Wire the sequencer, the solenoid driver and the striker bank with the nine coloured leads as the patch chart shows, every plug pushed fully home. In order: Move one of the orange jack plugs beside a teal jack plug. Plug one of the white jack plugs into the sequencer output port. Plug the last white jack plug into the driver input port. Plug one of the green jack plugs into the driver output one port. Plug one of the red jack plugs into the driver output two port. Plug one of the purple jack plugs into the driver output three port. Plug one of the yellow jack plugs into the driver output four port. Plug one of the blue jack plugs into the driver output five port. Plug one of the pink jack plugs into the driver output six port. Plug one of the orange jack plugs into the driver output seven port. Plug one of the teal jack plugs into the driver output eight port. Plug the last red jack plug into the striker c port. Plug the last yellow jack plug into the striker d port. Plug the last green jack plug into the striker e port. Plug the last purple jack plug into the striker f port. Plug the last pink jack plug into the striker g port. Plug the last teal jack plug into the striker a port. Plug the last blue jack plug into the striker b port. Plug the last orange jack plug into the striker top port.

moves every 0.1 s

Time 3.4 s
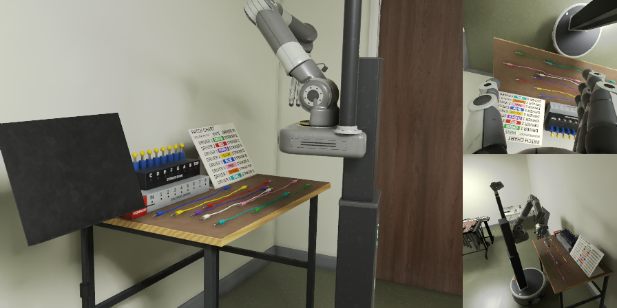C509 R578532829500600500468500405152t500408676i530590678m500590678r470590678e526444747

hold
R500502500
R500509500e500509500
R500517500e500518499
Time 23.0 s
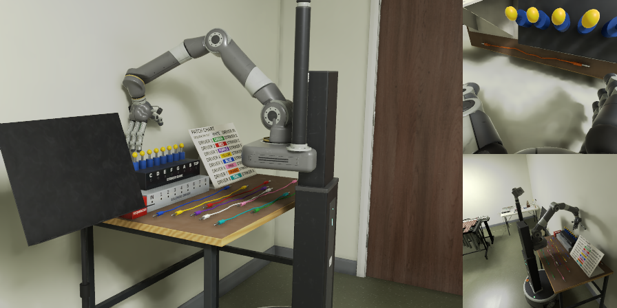C509 R409577841514592537461540417152t500380656i530619660m500619660r470619660e488473798

R514524534512501496500
R511530529510501496500
R509535525507500497500e488516509
R506539518504500499500e489518512
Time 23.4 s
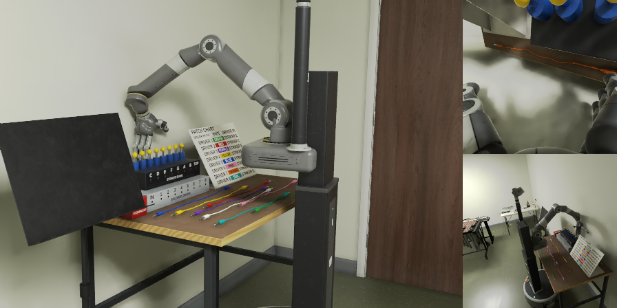C509 R413591854519585548463552423152t500380656i530619660m500619660r470619660e483479800

R504543512
R502544506
R500542502
R499535500
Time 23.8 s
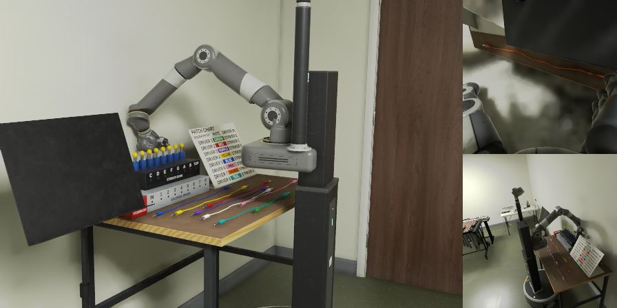C509 R414609856520585549462552424152t500380656i530619660m500619660r470619660e477488804

R500526500
R500520499
R498516497
R494511490
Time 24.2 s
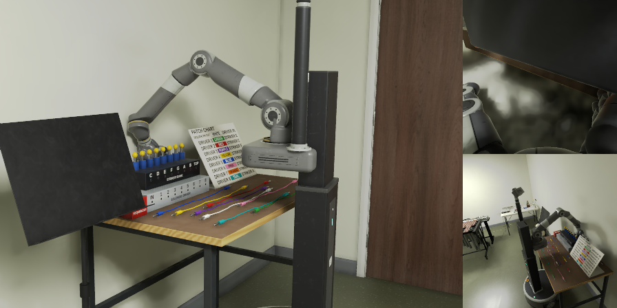C509 R413618856519585549462552424152t500380656i530619660m500619660r470619660e473494805

R491504484500499500500
R489501479
R488501477
R486501476
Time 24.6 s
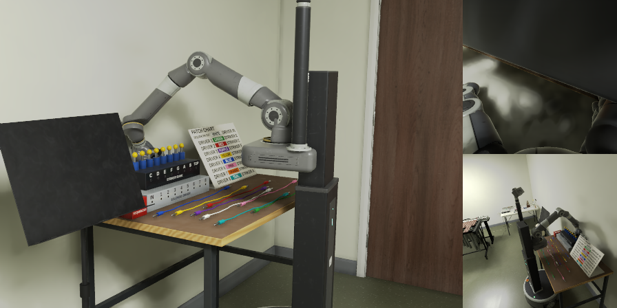C509 R408619846519585549463552423152t500380656i530618660m500619660r470619660e470495801

R486500477
R487500477500499499500
R487500477e493506492
R487500477e493507492
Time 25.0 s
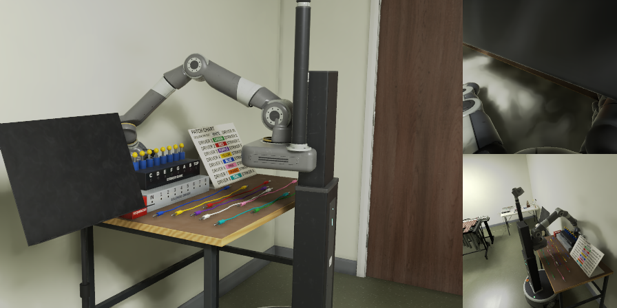C509 R402618836519585549464552423152t500380656i530618660m500619660r470619660e467498796

R487501477
R486500477
R487501477i500501499
R487501477
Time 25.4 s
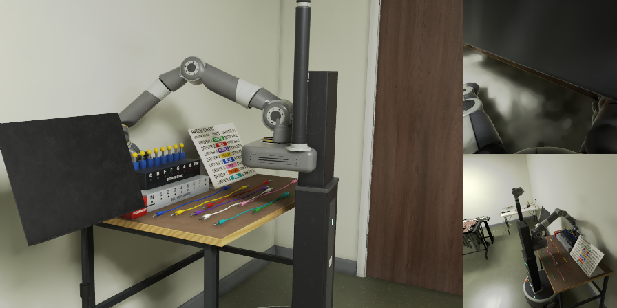C509 R397618826519585549464552423152t500380656i530618660m500619660r470619660e463501791

R487501477
R487500477
R487500478
R487500478500499500500
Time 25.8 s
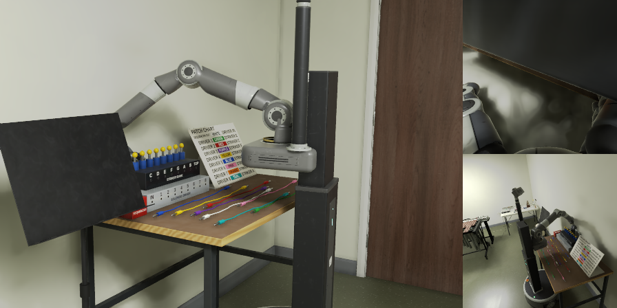C509 R391618816519585549464552422152t500380656i530618660m500619660r470619660e460504785

R487500477
R487500477
R486500477
R486500478
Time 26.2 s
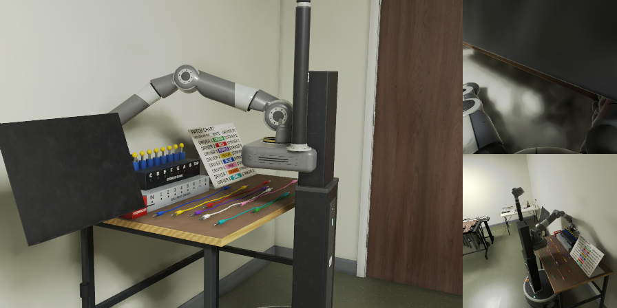C509 R385618805519585549465552422152t500380656i530618660m500619660r470619660e457509779

R487501477
R487500477
R487500477
R487500477
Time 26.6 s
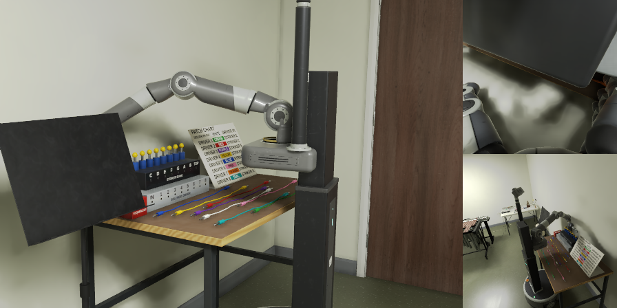C509 R379618795519585549465552422152t500380656i530618660m500619660r470619660e455515772

R487501478
R489500482
R492500486
R494500488500500499500
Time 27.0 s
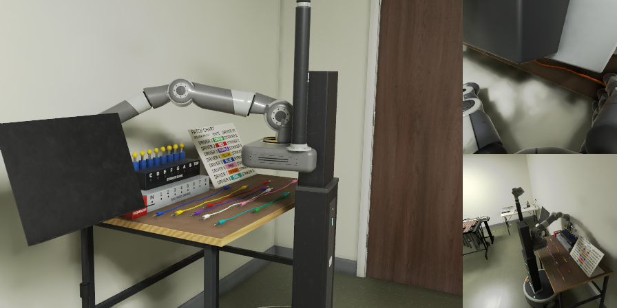C509 R375618787519585549465552422152t500380656i530618660m500619660r470619660e453522766

R495500487
R496501487
R498500486500499499500
R499500488
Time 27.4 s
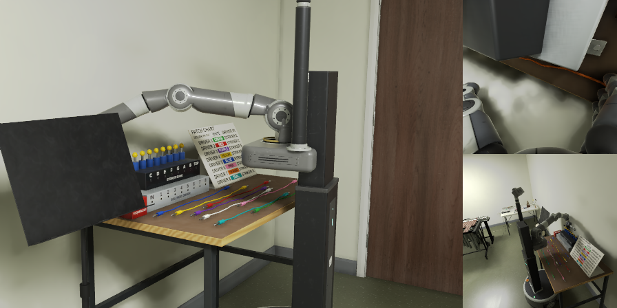C509 R373619781520585548467552422152t500380656i530618660m500619660r470619660e452527762

R500499491
R502490495498500500500
R503480497496498501500e506472513
R503469491491494504500e511452524
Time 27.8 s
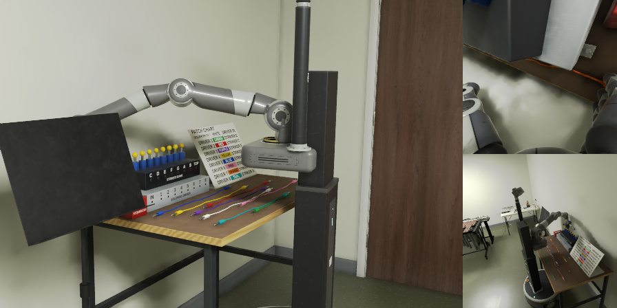C509 R374613779517588545468548418152t500380656i530618660m500619660r470619660e453521763

R504463481485490506500
R503461467481488506500
R502466456479487505500
R498475451478488504500
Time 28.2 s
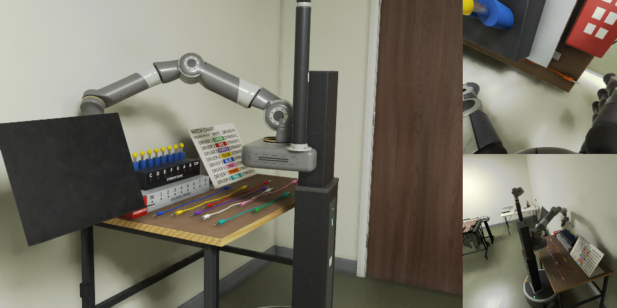C509 R374597762503598521482521404152t500380656i530618660m500619660r470619660e461499773

R496483452479489503500
R496492462484492501500
R497498474490495500500
R498501486495498500500
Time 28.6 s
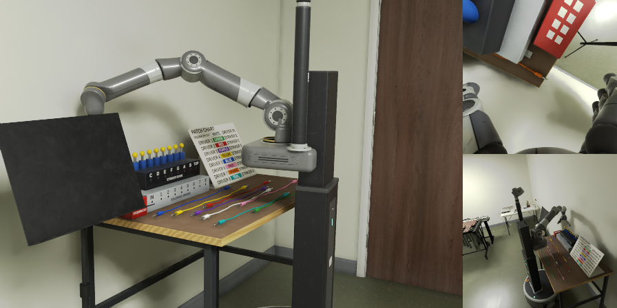C509 R373594747500600501493501400152t500380656i530618660m500619660r470619660e462497777

R499501496
R500500500499500500500
hold
hold
Rt500503502m500497502
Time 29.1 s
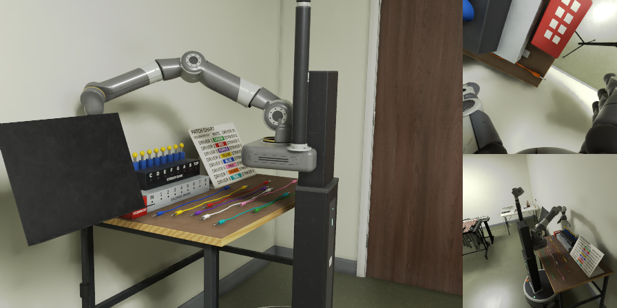C509 R373594746500600500493500400152t500380656i530618660m500619660r470619660e462497777

Rt500510509i500503499m500489508r500503499
Rt500519515i500500501m500480514r500501500
Rt500525517i500502500m500476515r500504498
Rt500520513m500481511r500504498
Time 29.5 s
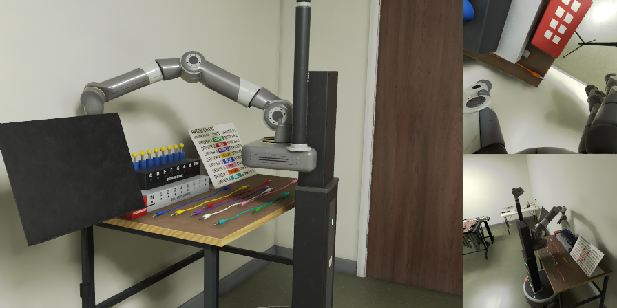C509 R373594746500600500493500400152t500399671i530621660m500598674r470622658e462497777

Ri500503499
Ri500503497
hold
Rt500504501m500496501
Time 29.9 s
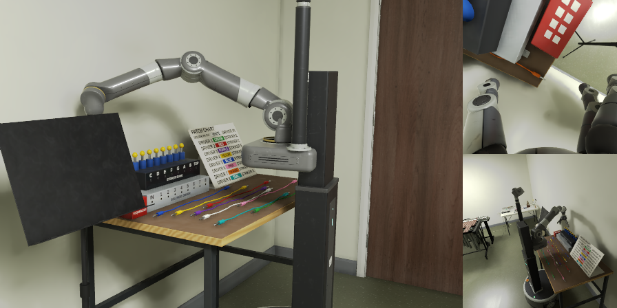C509 R373594746500600500493500400152t500407676i530624657m500591678r470625657e462497777

Rt500511500m500488500
R499500500t500512500i500501500m500488500
Rt500511499m500489499
Rt500509499m500489499
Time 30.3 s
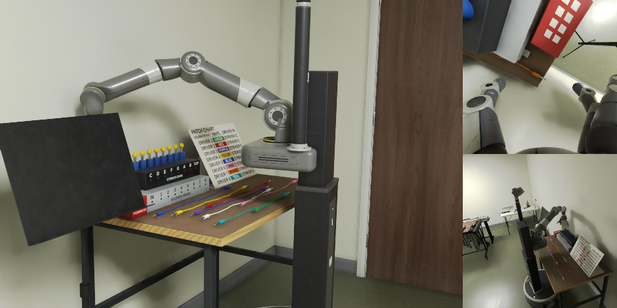C509 R372594746500600500493500400132t500420676i530626656m500576678r470625657e462497777

Rt500507500m500488500
Rt500506500m500488500
Rt500506500m500487500
Rt500507500m500488500
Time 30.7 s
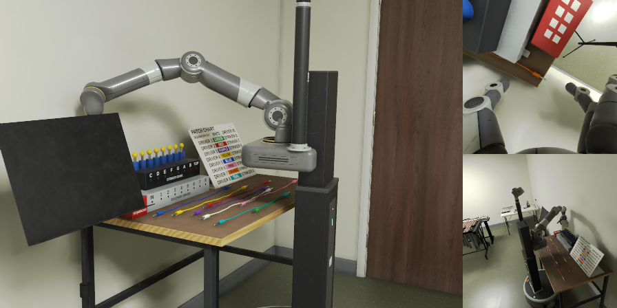C509 R372594746500600500493500400113t500427676i530625657m500563678r470625657e462497777

Rt500508499m500487500
Rt500509500m500487500
R500501501t500509500m500488495
R500502501t500509500m500488489
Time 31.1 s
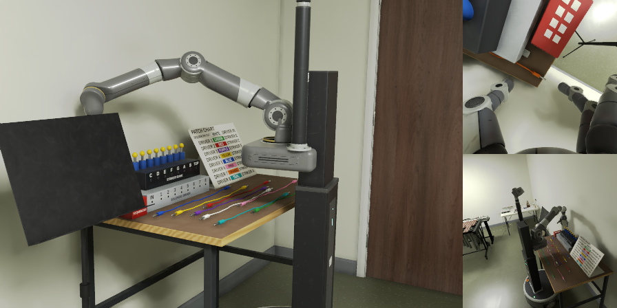C509 R372595747500600500493500400084t500437676i530625657m500545675r470625657e462497777

R499504501t500510500m500487483
R498505501t500510500m500489487
R498505501t500510500m500496493
R499506501t500511494m500497498
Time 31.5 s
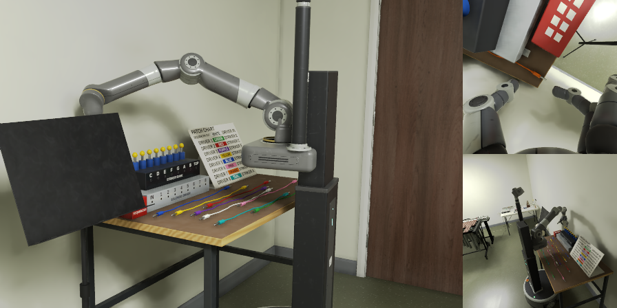C509 R372597747500600500493500400062t500448676i530625657m500533660r470625657e461499777

R499506501t500512490
R498507501t500512485m500498500
R497507501t500513486
R498507501t500509496i500499501m500494498r500498501
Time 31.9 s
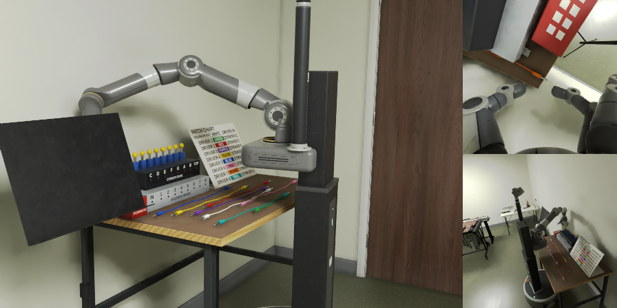C509 R371600747500600500493500400043t500465660i530625657m500531660r470625657e460501777

R498507501t500495504i500499500m500499500r500499500
R498506501499499500500t500497501r500501499
R498506501499498501500t500500496i500501499r500502499e497506505
R498507501499496501500t500504495
